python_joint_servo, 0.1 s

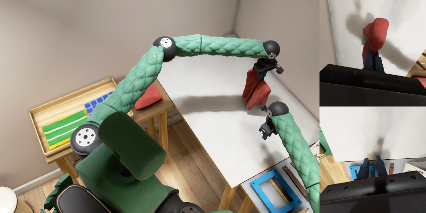R joints 71 48 -73 109 79 -96 -21, 743 -221 177, -1 1 -100, 98 -19 -1, 20. L joints 98 12 -104 62 -78 82 115, 977 -25 244, 0 0 -100, -92 38 0, 4. Torso joints 708. Base. Camera -186 -424 1620, 41 41 -82, 67 -74 -4
right.servo_j([1.244, 0.844, -1.274, 1.905, 1.380, -1.681, -0.364])
right.gripper.move(0.020)
left.servo_j([1.702, 0.214, -1.814, 1.079, -1.362, 1.433, 2.014])
left.gripper.move(0.004)
torso.move(0.708)
base.move(0.000, 0.000, 0.000)

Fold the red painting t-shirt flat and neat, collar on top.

left.gripper.move(0.003)
